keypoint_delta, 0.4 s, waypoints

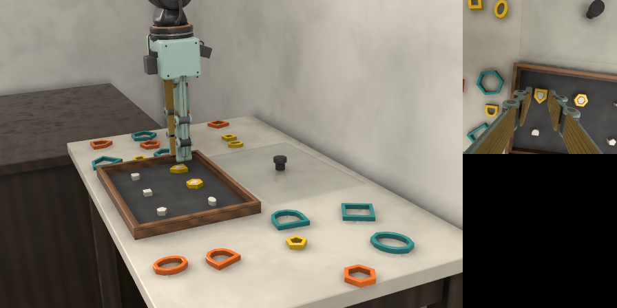R -127 398 1207, 0 100 0, 39 0 -92, 36. Camera 459, -1 33 94, 100 3 0

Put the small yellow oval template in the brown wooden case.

R538481572525500508515498495
